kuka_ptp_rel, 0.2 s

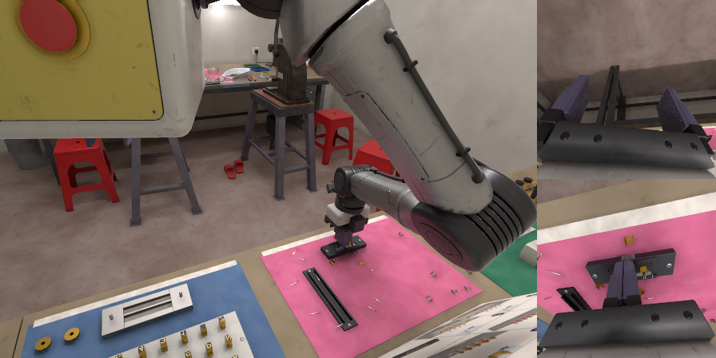R joints -28 39 2 101 37 -71 -12, 232 -458 33, 0 0 -100, 32 -95 0, 0. L joints 34 22 -40 86 37 -100 35, 537 187 182, 0 0 -100, 0 -100 0, 94. Torso joints 546. Base. Camera -339 -189 554, 86 -11 -51, -10 -99 3

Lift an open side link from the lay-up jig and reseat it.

R: PTP_REL {A1 0.01, A2 -0.04, A3 -0.04, A4 -0.07, A5 -0.04, A6 0.08, A7 -0.01}
R: GRIP(15.0)
